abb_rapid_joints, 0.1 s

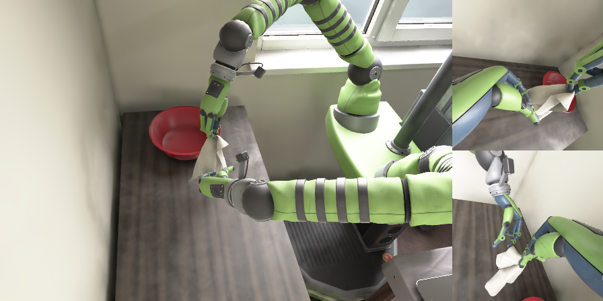R joints -7 42 33 77 -35 45 -5, 680 71 1098, 1 0 -100, 64 77 1, 0, tips 16 31 146, 16 47 144, 6 36 68. L joints 34 38 41 93 6 38 7, 665 144 1022, -31 -77 -56, -94 14 33, 19, tips 17 -16 147, 15 -64 144, 7 -35 80. Torso joints 433. Camera 802 678 1703, -18 -66 -73, -98 18 7
T_ROB_R: MoveAbsJ [-7.2,41.6,33.5,77.0,-35.1,45.0,-5.0], vmax, fine, tool0;
T_ROB_R: g_MoveTo 0.0;
T_ROB_R: Set_thumb [16.4,31.0,146.1];
T_ROB_R: Set_index [16.2,46.7,144.2];
T_ROB_R: Set_middle [6.5,35.8,68.0];
T_ROB_L: MoveAbsJ [34.2,38.0,40.6,92.7,6.1,38.3,6.8], vmax, fine, tool0;
T_ROB_L: g_MoveTo 18.9;
T_ROB_L: Set_thumb [16.7,-15.6,147.0];
T_ROB_L: Set_index [15.2,-64.5,144.0];
T_ROB_L: Set_middle [6.6,-34.6,80.4];
Set_torso [432.9];

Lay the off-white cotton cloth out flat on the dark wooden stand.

T_ROB_R: Set_thumb [15.9,48.0,144.4];
T_ROB_R: Set_index [18.0,30.1,136.0];
T_ROB_R: Set_middle [6.8,36.2,66.1];
T_ROB_L: MoveAbsJ [33.5,38.5,40.3,94.2,6.0,36.1,7.0], vmax, fine, tool0;
T_ROB_L: g_MoveTo 17.2;
T_ROB_L: Set_thumb [15.1,-16.8,146.9];
T_ROB_L: Set_index [15.2,-64.6,144.1];
T_ROB_L: Set_middle [7.0,-33.7,81.1];
